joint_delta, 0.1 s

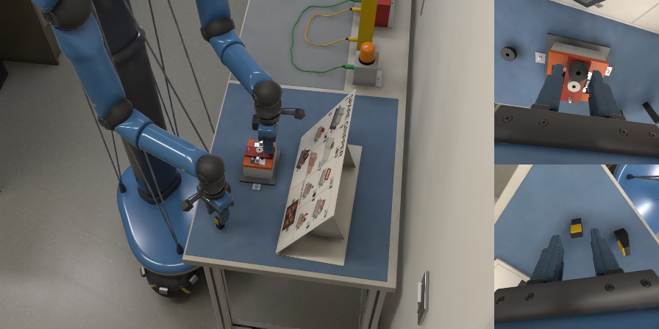R joints -6 1 92 0 -93 -80, 438 -179 75, 0 0 -100, -100 6 0, 38. L joints -23 1 100 0 -101 -125, 417 76 123, 0 0 -100, 53 -85 0, 36. Torso joints 818. Base. Camera 1196 -787 1682, -41 40 -82, 75 65 -6

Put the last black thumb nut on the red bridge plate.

L507487543500470603510 B500500500
